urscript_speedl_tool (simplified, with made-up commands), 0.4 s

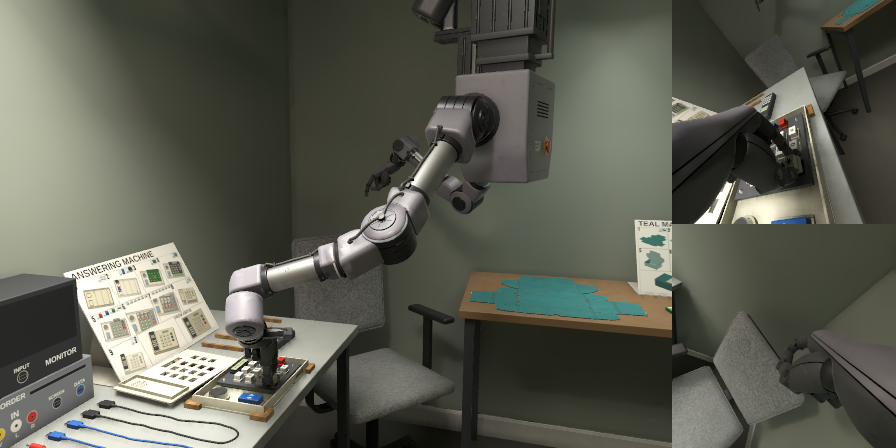R 179 174 2008, 0 100 0, -83 0 56, 0, tips 33 78 94, 26 110 121, 5 40 64, -11 37 59, -27 36 54. L -153 494 1090, 5 99 14, -3 14 -99, 5, tips 15 -32 125, 22 -60 126, 5 -44 66, -12 -41 59, -27 -39 53. Base. Camera 543, 0 14 99, 100 1 0

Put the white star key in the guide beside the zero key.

right: speedl(in_tool([0.000, 0.000, 0.000, 0.00, 0.00, 0.00]), a=5)
right: rq_move(255)
right: set_thumb([0.000, 0.000, 0.000])
right: set_index([0.000, 0.000, 0.000])
right: set_middle([0.000, 0.000, 0.000])
right: set_ring([0.000, 0.000, 0.000])
right: set_little([0.000, 0.000, 0.000])
left: speedl(in_tool([0.004, 0.004, 0.009, 0.05, -0.02, -0.06]), a=5)
left: rq_move(255)
left: set_thumb([0.000, 0.000, 0.000])
left: set_index([0.000, 0.000, 0.000])
left: set_middle([0.000, 0.000, 0.000])
left: set_ring([0.000, 0.000, 0.000])
left: set_little([0.000, 0.000, 0.000])
set_base([0.000, 0.000, 0.000])
